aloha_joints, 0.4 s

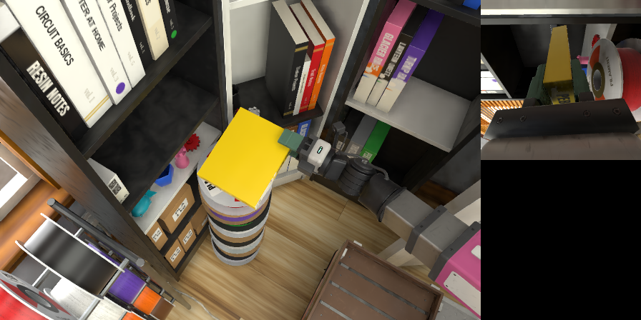R joints 21 75 43 53 -57 25 -46, 698 -219 754, 100 0 -1, -1 -18 -98, 30. Camera 548 228 1534, 24 -39 -89, -85 -53 0
[0.363, 1.311, 0.043, 0.053, -0.992, 0.436, -0.809, 0.32]

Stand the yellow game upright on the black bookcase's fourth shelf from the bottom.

[0.322, 1.415, 0.033, 0.043, -1.138, 0.350, -0.937, 0.00]
